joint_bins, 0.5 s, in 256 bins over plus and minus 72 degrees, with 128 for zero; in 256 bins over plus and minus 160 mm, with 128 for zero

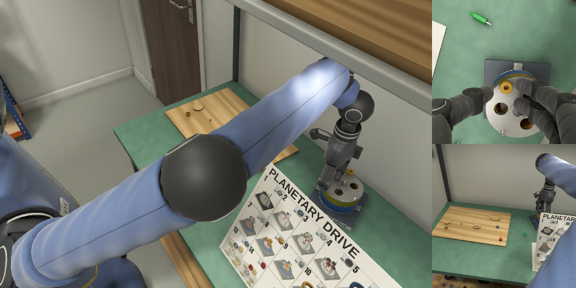R joints 142 29 -146 81 -74 46 103, 847 -396 114, 0 0 -100, 92 39 0, 28, tips 0 -26 177, 15 24 178, -15 25 178. Torso joints 341. Base. Camera 293 -747 844, 34 62 -71, 87 -49 -2

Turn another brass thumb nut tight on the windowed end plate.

128 127 127 127 129 129 38 47 128 128 128 128 128 128 128 128 128 127 128 128 128
